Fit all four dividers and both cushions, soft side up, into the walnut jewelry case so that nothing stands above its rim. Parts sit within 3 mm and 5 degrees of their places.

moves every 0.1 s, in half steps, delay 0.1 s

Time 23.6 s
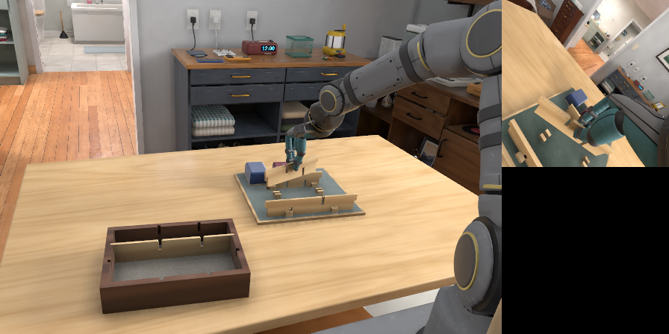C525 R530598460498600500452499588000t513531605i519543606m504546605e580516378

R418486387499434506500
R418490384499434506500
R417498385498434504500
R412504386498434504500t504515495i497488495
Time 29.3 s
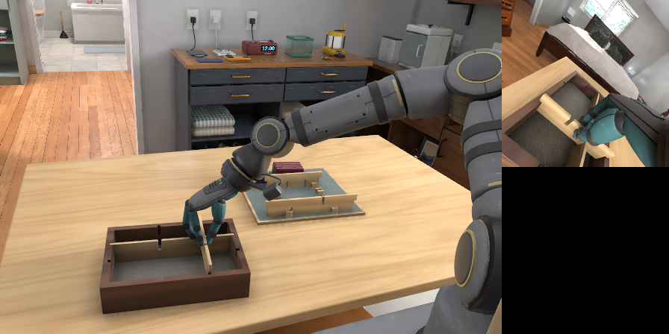C525 R486609402496600492402494483000t513532605i517544606m504546605e584534395

R498504497
R496502498
R496502501
hold
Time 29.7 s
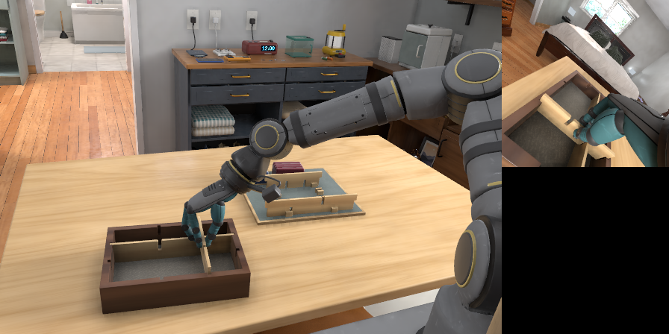C525 R486610402496600492402494483000t513531605i517543606m503546605e583534396

R498500504
R499500506
R501500504
R502502503
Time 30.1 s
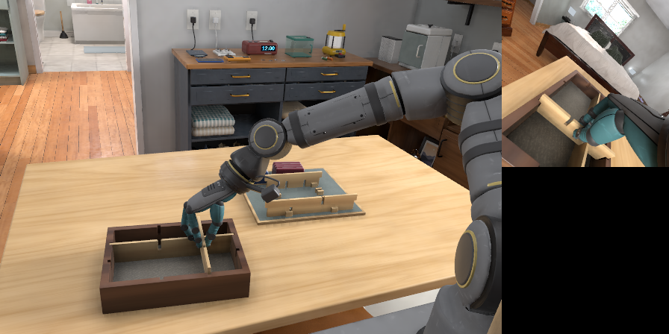C525 R486610402496600492402495483001t514531605i517543606m503545605e583534396

R504502502
R506502501
hold
R500500500
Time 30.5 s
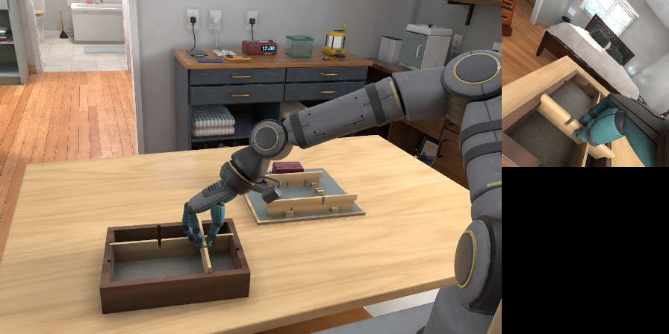C525 R486610402496600492402494483001t513531605i517543606m503545605e583534396

Rt502514495m501499499
R500500500
hold
hold
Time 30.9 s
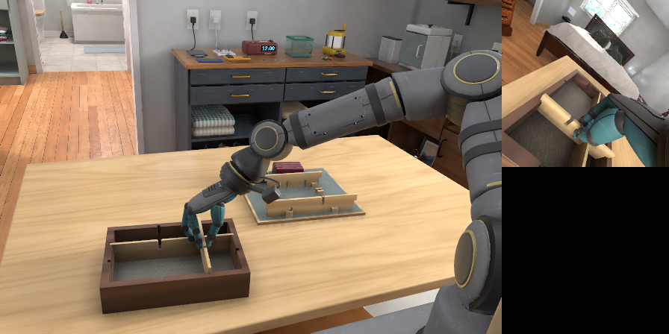C525 R486611402496600492402495483001t513531605i517543606m503546605e583534396

hold
R502504499
R502510499499500498500
R503514500
R501514502
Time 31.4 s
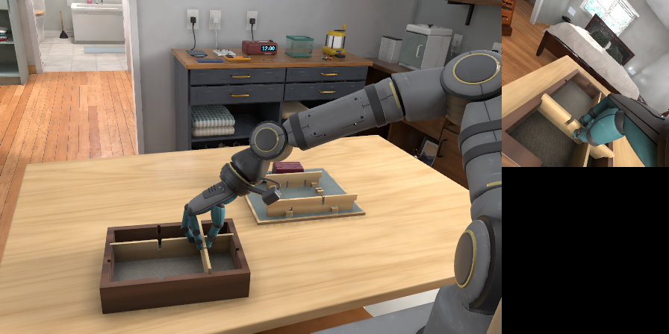C525 R486611402496600492402495483001t513531605i517543606m504546605e583535396

R501512502
R501510502
hold
Rt501510497i499491497
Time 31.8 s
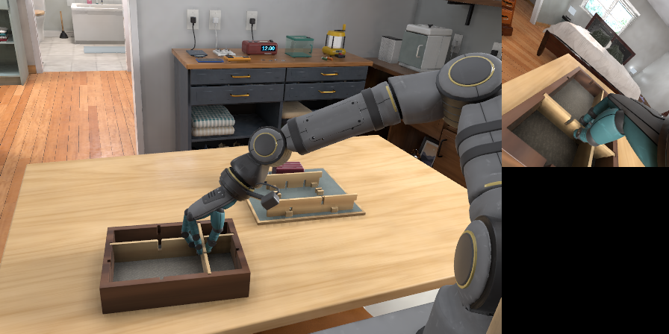C525 R486614402497600491401495483001t513531605i517543606m504546605e582536397

R500498500t500503499i500497499m500499500
R500496500t500499500i500501500m500501500
Rt500499500i500501500m500502500
Rt500498500i500502500m500503500
Rt500498500i500502500m500503500
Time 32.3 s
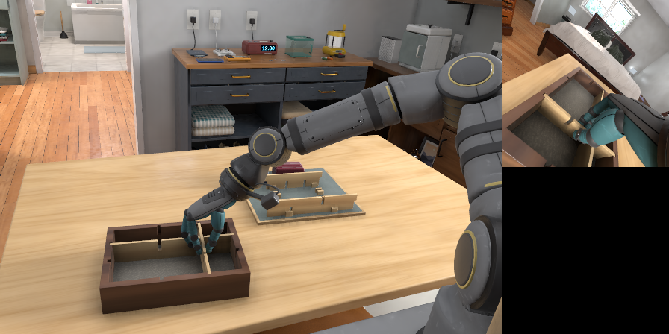C525 R486614402497600492402495483004t513530605i517545606m504547605e582535397

Rt500495499i500509500m500506500
Rt500494499i500510499m500506500
Rt500496499i500507499
Rt500498500
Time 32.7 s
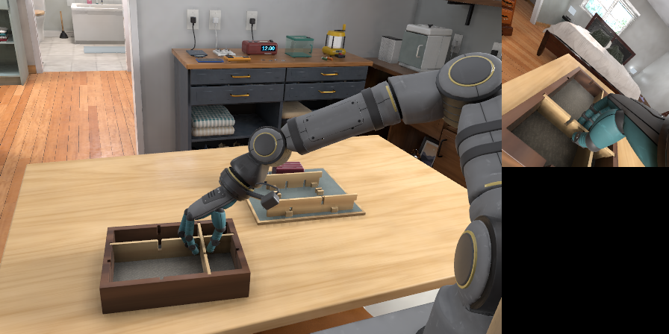C525 R486614402497600492402495483014t513526604i517552606m504552605e582535397

R503494500
R501484502
R506472505500504500500
R516460516503512500500
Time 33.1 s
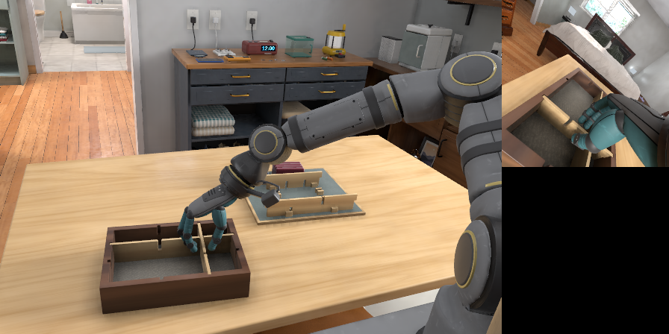C525 R486612402496600492402495483018t512524604i517555605m504555605e583535396

R531454530507524500500
R548454552512538499500
R562458571513552498500
R573464590515564497500
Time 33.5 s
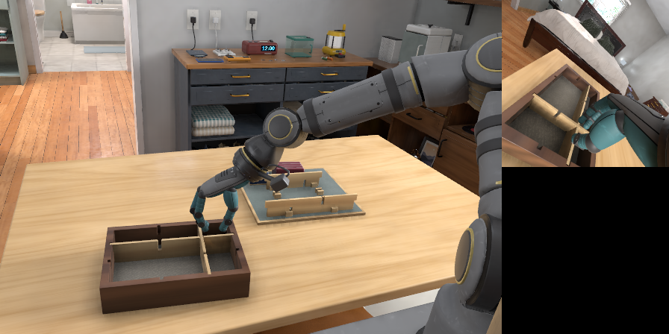C525 R492604409496600497400496500018t512524604i517555605m504555605e587527390

R578472601517570493500
R579482606518572490500
R581490602516574489500
R587496596515574487500
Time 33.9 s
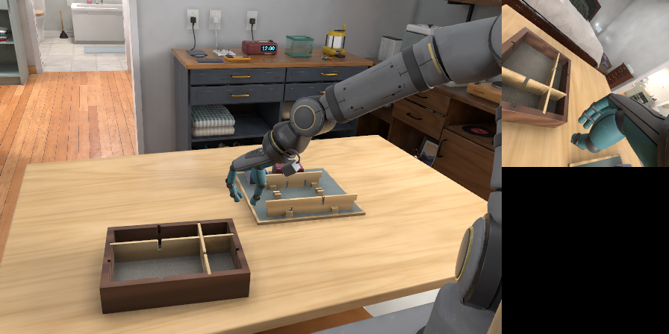C525 R506600427501600508409498542018t512524604i517555605m504555605e586515376

R594502585515574487500e425474442
R602508575514574485500e431486461
R603516567513574484500
R600520562512570482500
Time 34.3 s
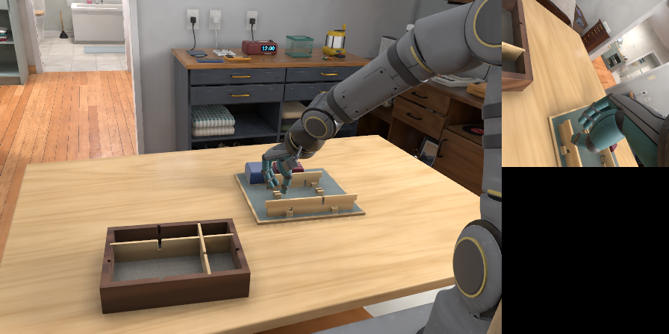C525 R524601442514598512437500578018t513524604i517555605m504555605e573509366

R588522556509562481500
R571520548506550484500
R549514534504536488500
R525508519503520493500
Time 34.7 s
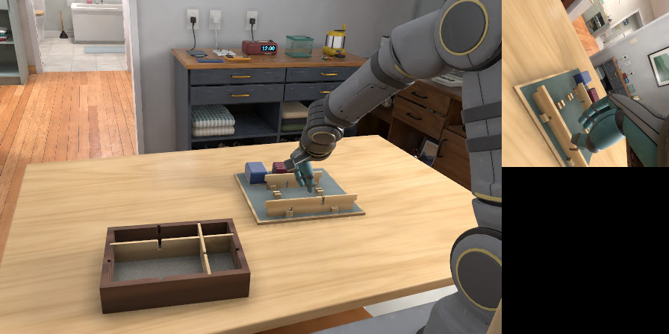C525 R539605451527596508469500595018t513524604i517555605m504555605e565511367

hold
hold
hold
R504510499
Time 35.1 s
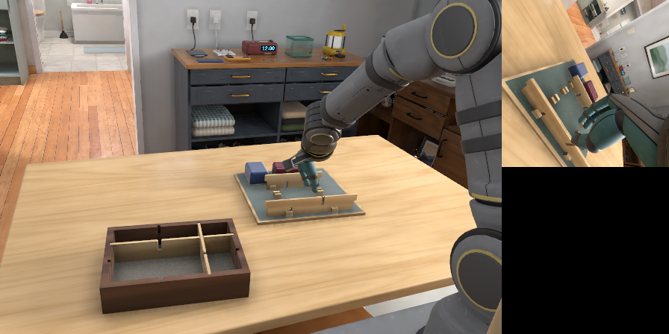C525 R541606452529595508475500597018t513524604i517555605m504555605e564512369

R509522499
R509536499500502500500
R506540498t500503500i500498500m500498500
R502538499t500505500i500496500m500496500
